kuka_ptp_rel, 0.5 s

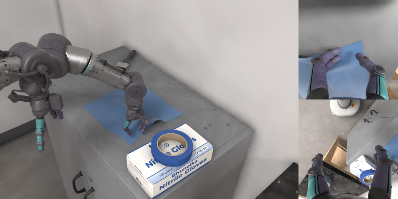R joints 151 -2 55 86 -23 -76 -32, 275 28 218, 0 0 -100, 0 100 0, 83, tips 0 -50 96, 8 49 97, -8 49 97. L joints 119 -1 -15 67 17 -55 19, 430 234 31, 0 0 -100, -81 -59 0, 24, tips 0 18 96, 8 -18 97, -8 -17 96. Torso joints 335. Camera 533 -398 662, -8 78 -62, 99 10 1

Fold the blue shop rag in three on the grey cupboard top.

L: PTP_REL {A1 -1.78, A2 -1.91, A3 -3.17, A4 -1.13, A5 4.67, A6 -0.68, A7 15.86}
L: GRIP(24.6)
